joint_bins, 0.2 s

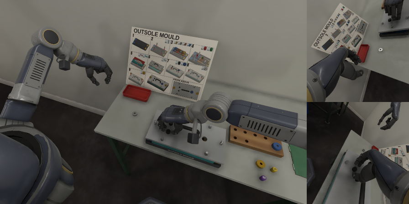R joints 22 84 -104 96 90 -37 -11, 407 73 78, 1 4 -100, 13 99 5, 26, tips 16 26 124, 23 66 126, 6 66 125, -10 40 66, -21 39 59. L joints 71 64 -54 79 83 -92 -47, 486 401 163, 0 0 -100, -71 71 0, 24, tips 15 -27 125, 23 -66 125, 7 -66 125, -10 -40 66, -21 -39 59. Torso joints 572. Base. Camera 106 28 608, 60 22 -77, 34 -94 0

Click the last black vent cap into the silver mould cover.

122 128 130 125 127 126 131 63 127 129 128 128 128 128 128 128 128 128 128 128 128 128 128 128 128 128 128 128 128 128 63 128 128 128 128 128 128 128 128 128 128 128 128 128 128 128 128 128 128 128
